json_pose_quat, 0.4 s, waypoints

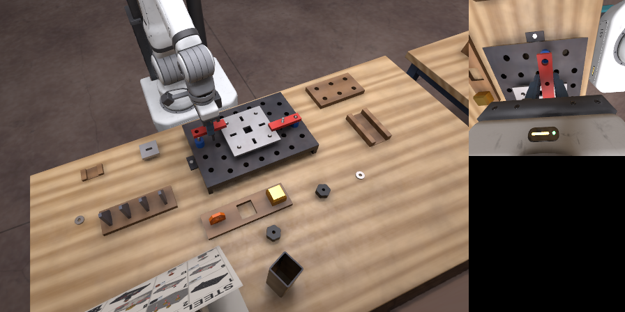R 385 26 892, 0 0 -100, -100 0 0, 26. Base. Camera 909 -76 1522, -53 17 -83, 38 92 -5
{"arm": {"position": [0.385, 0.026, 0.892], "rotation": [0.001, 0.707, -0.707, -0.001], "gripper": 0.026}, "base": [0.000, 0.000, 0.000]}

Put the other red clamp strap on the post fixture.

{"arm": {"position": [0.385, 0.026, 0.883], "gripper": 0.000}}
